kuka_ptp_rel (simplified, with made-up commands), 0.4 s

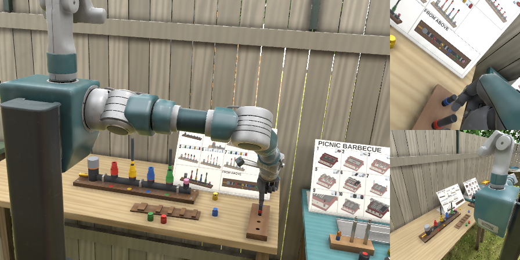R joints 49 91 -83 85 108 -20 -19, 440 -549 88, 0 0 -100, 100 1 0, 16, tips 15 25 125, 15 68 125, 7 44 74, -10 40 66, -21 39 60. Torso joints 818. Base. Camera -869 -568 745, 93 20 -30, 22 -97 5

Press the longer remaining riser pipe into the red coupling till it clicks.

PTP_REL {A1 -0.44, A2 -0.73, A3 -0.41, A4 -0.79, A5 0.97, A6 0.79, A7 -1.02}
GRIP(15.8)
